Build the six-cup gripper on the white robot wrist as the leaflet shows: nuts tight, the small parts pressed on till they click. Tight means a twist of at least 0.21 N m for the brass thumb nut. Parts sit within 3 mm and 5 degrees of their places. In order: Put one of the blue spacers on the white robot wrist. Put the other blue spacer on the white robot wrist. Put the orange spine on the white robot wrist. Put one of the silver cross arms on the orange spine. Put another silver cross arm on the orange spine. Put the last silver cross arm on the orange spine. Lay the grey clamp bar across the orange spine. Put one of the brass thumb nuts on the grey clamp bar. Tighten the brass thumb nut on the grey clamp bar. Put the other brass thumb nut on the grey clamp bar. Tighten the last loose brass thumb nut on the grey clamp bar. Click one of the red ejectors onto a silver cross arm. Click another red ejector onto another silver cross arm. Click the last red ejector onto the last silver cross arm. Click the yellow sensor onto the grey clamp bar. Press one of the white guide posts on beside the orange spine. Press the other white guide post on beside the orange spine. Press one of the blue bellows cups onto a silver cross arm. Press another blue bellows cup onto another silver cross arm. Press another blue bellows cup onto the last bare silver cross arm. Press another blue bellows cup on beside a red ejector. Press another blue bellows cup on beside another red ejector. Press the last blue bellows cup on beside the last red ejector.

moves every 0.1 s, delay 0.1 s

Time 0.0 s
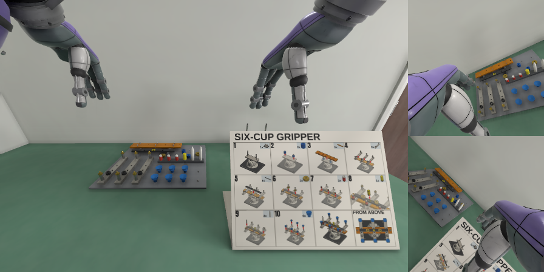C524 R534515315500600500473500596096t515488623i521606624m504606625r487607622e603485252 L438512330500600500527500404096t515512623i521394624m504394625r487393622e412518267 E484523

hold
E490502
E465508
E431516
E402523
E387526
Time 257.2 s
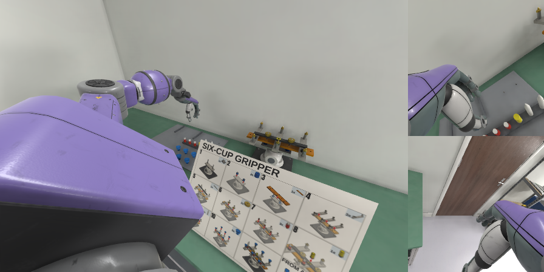C532 R616511163500600500596500529096t515488623i521606624m504606625r487607622e548507116 L486577423502600503444503417036t515479624i524427625m506427626r490460566e437528336 E563532

L501510500t500495499m500503499
L501520500t500499500m500502500
L500528500t500496499i500502499m500503499
L500533501t500491499i500505499m500505499r500500497
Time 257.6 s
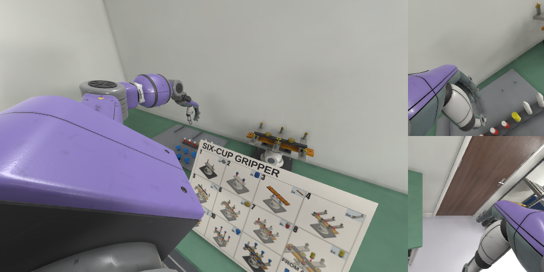C532 R616511163500600500596500529096t515488623i521606624m504606625r487607622e548507116 L486583423502600503444503417031t516476624i524430625m506430625r490460566e438528337 E563532

L501534501t500501500i500501500m501500500r500500501
L501533501t499504501i500498501
L501533500500501500500m500497501r500500502
L500531499
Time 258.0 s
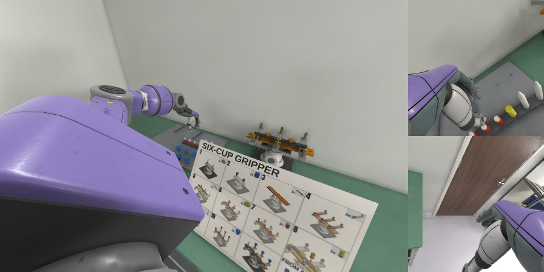C532 R616511163500600500596500529096t515488623i521606624m504606625r487607622e548507116 L486597423502600502444503417029t515475624i524431625m507431625r490460566e439532338 E563532

L500527500
L501521499
L501515499
L501508499
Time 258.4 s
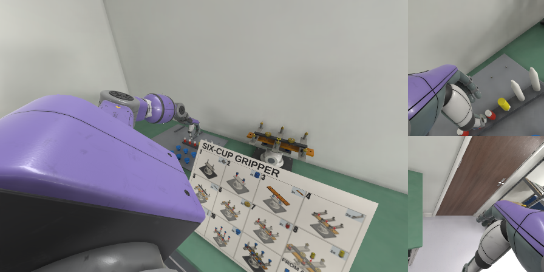C532 R616511163500600500596500529096t515488623i521606624m504606625r487607622e548507116 L486607423502600502443503418031t515476624i524430626m506431625r490460566e442536339 E563532

L500503500
hold
hold
L500505500
L500511500
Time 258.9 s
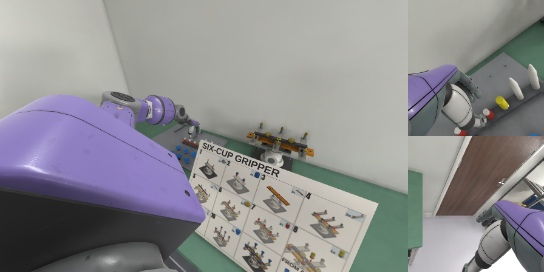C532 R616511163500600500596500529096t515488623i521606624m504606625r487607622e548507116 L487609423502600502443503418031t515476624i524430626m506431625r490460566e442536339 E563532

L500516500
L500516500
L500515500
L500513500
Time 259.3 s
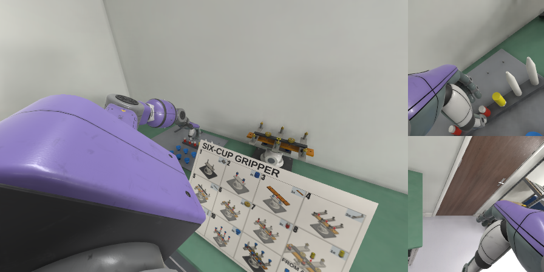C532 R616511163500600500596500529096t515488623i521606624m504606625r487607622e548507116 L487614423502600502443503418031t515476624i524430626m506431625r490460566e444539340 E563532

L500511500
L500508500
hold
L500502499
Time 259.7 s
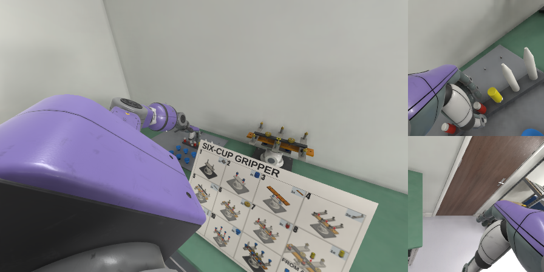C532 R616511163500600500596500529096t515488623i521606624m504606625r487607622e548507116 L487619423502600502443503418031t515476624i524430626m506431625r490460566e445541340 E563532

hold
hold
Lt500497500i500504500m500503500
Lt500495500i500506500m500505500
